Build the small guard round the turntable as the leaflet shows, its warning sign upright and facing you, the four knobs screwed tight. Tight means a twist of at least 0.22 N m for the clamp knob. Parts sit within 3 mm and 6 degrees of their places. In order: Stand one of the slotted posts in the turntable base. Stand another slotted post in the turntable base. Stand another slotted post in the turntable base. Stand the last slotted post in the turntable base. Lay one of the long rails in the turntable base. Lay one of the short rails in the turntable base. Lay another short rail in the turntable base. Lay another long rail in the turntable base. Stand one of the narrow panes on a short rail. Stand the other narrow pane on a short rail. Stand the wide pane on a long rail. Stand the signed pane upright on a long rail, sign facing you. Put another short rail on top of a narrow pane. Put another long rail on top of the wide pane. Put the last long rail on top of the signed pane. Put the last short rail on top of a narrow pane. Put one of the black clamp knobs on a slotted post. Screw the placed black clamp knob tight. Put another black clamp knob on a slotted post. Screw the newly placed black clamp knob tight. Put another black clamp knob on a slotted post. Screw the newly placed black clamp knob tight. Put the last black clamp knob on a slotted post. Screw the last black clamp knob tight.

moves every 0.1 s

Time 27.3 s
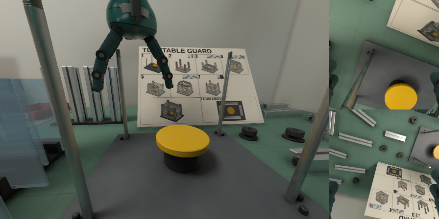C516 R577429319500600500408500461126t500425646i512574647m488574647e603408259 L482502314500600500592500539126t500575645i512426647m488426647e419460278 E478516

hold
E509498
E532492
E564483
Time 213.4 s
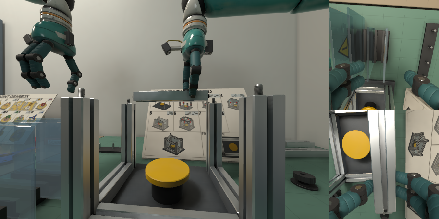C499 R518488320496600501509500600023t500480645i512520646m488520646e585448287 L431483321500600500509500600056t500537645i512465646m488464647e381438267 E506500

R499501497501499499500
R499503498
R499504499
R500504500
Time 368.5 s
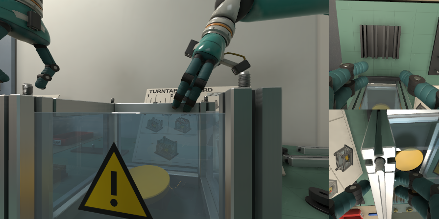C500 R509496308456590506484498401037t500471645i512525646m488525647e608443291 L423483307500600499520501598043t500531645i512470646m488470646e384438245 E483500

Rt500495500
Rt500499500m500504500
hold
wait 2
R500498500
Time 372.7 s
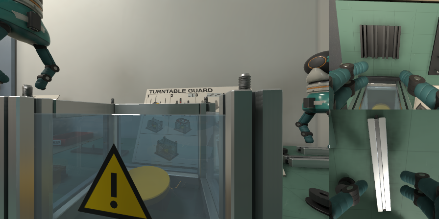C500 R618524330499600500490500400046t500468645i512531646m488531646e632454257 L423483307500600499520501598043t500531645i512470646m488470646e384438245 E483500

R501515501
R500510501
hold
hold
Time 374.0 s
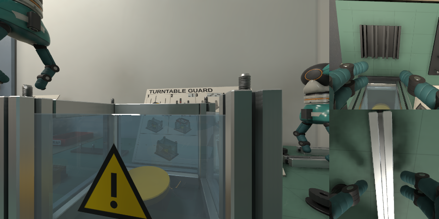C500 R618532331500600500492500400046t500468645i512531646m488531646e631453260 L423483307500600499520501598043t500531645i512470646m488470646e384438245 E483500

R500504501
R500505501
R500505501500499500500
R500505500
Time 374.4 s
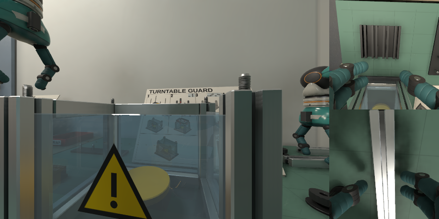C500 R618534332500600500493500400046t500468645i512531646m488531646e631453261 L423483307500600499520501598043t500531645i512470646m488470646e384438245 E483500

R500505500
R500506500
R500505500
R500504500
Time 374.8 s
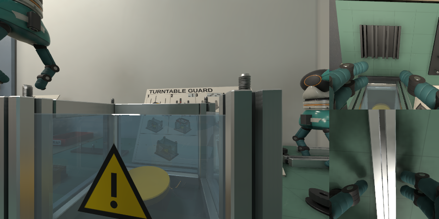C500 R618536332500600500493500400046t500468645i512531646m488531646e630453262 L423483307500600499520501598043t500531645i512470646m488470646e384438245 E483500

hold
R500501499
hold
R500500500
hold
Rt500505500i500496500m500495500
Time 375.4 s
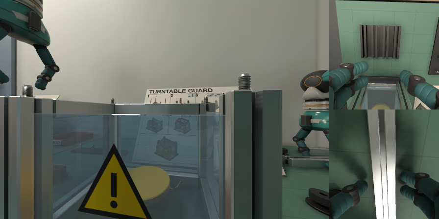C500 R618536331500600500493500400046t500468645i512531646m488531646e630453262 L423483307500600499520501598043t500531645i512470646m488470646e384438245 E483500

hold
Ri500496500m500495500
Rt500505500i500496500m500495500
Ri500496500m500495500
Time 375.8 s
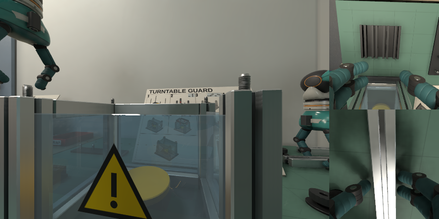C500 R618536331500600500493500400035t500473645i512526646m488525646e630453262 L423483307500600499520501598043t500531645i512470646m488470646e384438245 E483500

Rt500505500i500496500m500495500
Rt500504500i500496500m500495500
Rt500504500i500496500m500501500
Rt500499500i500496500m500501500
Rt500504499i500498500m500496499
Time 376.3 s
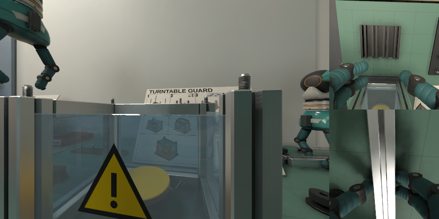C500 R618536331500600500493500400029t500477646i512522647m488523647e630453262 L423483307500600499520501598043t500531645i512470646m488470646e384438245 E483500

Rt500514495i500490497m500487496
Rt500524490i500483494m500481493
Rt500526488i500481492m500479492
Rt500526488i500480492m500479492
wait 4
R500496500
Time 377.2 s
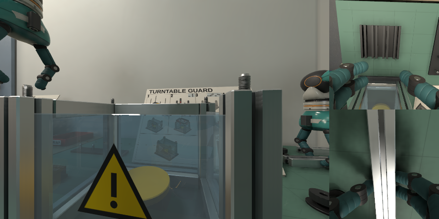C500 R618537331500600500493500400024t500480645i512521646m488521646e630454262 L423483307500600499520501598043t500531645i512470646m488470646e384438245 E483500

R500491500
R500486500
R500483501
R500479500e502503495
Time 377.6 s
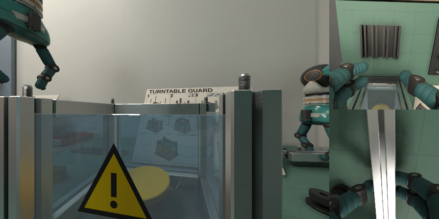C500 R618531332500600500493500400024t500480645i512521646m488521646e631453261 L423483307500600499520501598043t500531645i512470646m488470646e384438245 E483500

R499475499
R496473496
R492472493500501500500
R486473488
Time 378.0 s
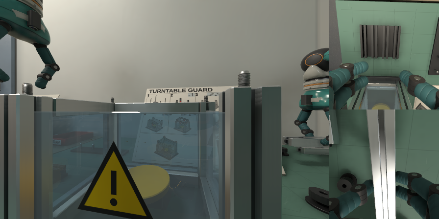C500 R616519330500600500493500400024t500480645i512521646m488521646e632453257 L423482307500600499520501598043t500531645i512470646m488470646e384437245 E483500

R481474483500502500500
R477476480
R476477478499502500500
R476479478499502500500e503505492
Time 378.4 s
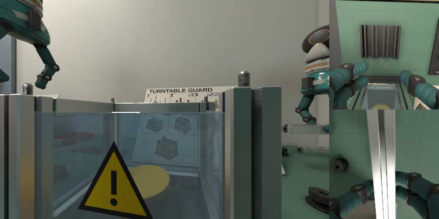C500 R607509322501600500490501400024t500480645i512521646m488521646e633454252 L423483307500600499520501598043t500531645i512470646m488470646e384438245 E483500

R475480478500502500500
R475478478
R476477477499502500500
R476477478
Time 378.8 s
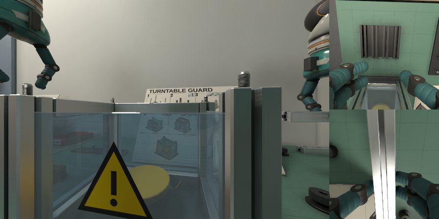C500 R596499312501600501487501401024t500480645i512521646m488521646e634455249 L423483307500600499520501598043t500531645i512470646m488470646e384438245 E483500

R476478479499502501500
R476478479499502501500
R476478480500502500500
R475480480
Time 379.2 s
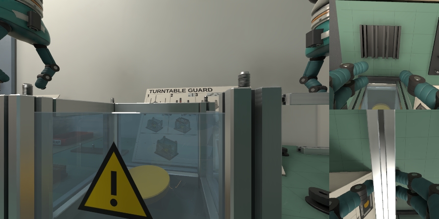C500 R587491304501600501485501401024t500480645i512521646m488521646e633454251 L423483307500600499520501598043t500531645i512470646m488470646e384438245 E483500

R475482479499501501500
R473484480499502501500
R470486482
R468489483
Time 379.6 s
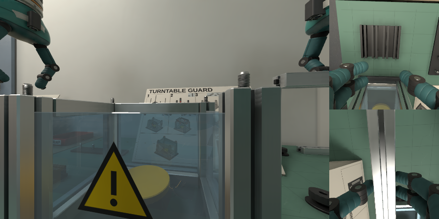C500 R573482294501600501482501402024t500480645i512521646m488521646e631451256 L423483307500600499520501598043t500531645i512470646m488470646e384438245 E483500

R468492484
R467494486
R465496488
R462498490
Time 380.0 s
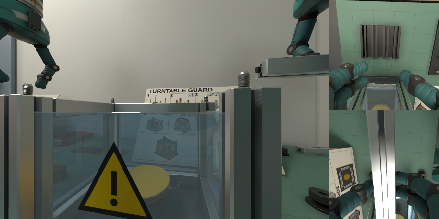C500 R558480288501600501482501402024t500480645i512521646m488521646e626446268 L423483307500600499520501598043t500531645i512470646m488470646e384438245 E483500

R461499490e476481530
R462500490
R463500488
R462501488
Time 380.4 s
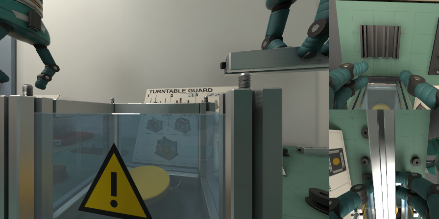C500 R542480283501600500482501402024t500480645i512521646m488521646e614438281 L423483307500600499520501598043t500531645i512470646m488470646e384438245 E483500

R461500489
R462499490e463481522
R462499489e462481518
R462500488e459483516
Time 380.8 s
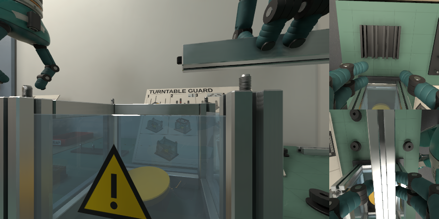C500 R525480278501600500482501402024t500480645i512521646m488521646e598430291 L423483307500600499520501598043t500531645i512470646m488470646e384438245 E483500

R462500488e457485515
R461499489e457485512
R461500490e457487509
R462500492e458491507
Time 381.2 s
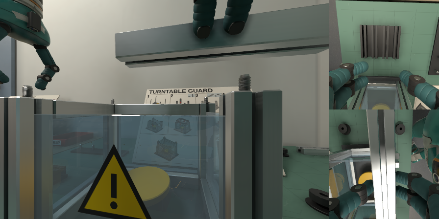C500 R508481274501600500482500402024t500480645i512521646m488521646e578424297 L423483307500600499520501598043t500531645i512470646m488470646e384438245 E483500

R462500495e459493505
R463500500e462495503
R466500503e467497502
R474503504e475500502
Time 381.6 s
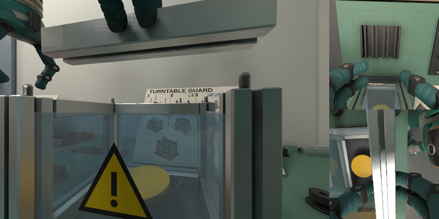C500 R492480273501600500482500402024t500480645i512521646m488521646e561421299 L423483307500600499520501598043t500531645i512470646m488470646e384438245 E483500

R482507504
R491511502
R497513501
R500512500500500500500
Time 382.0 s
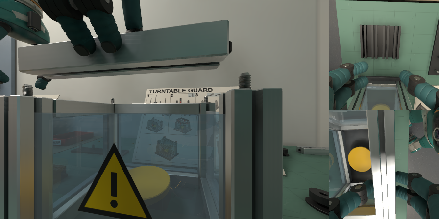C500 R486485274500600500482500402024t500480645i512521646m488521646e556422300 L423483307500600499520501598043t500531645i512470646m488470646e384438245 E483500

R500509500
hold
R500501500
hold
hold
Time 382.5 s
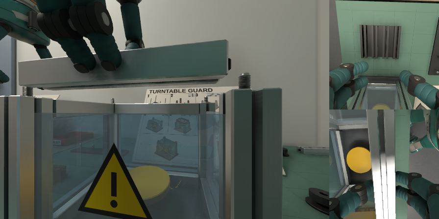C500 R486487274501600500482500402024t500480645i512521646m488521646e556423301 L423483307500600499520501598043t500531645i512470646m488470646e384438245 E483500

hold
R500500500499500500500t500524489i500480492
R501501500498500500500
R501502501498500500500
R501502501
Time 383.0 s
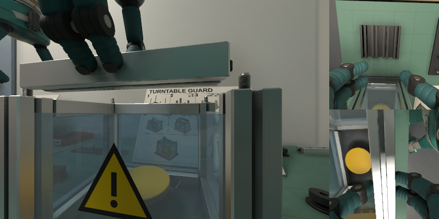C500 R487488275501600498482498402024t500480645i512521646m488520646e556424302 L423483307500600499520501598043t500531645i512470646m488470646e384438245 E483500

R500503500
R500503500
R500504500
R501504500
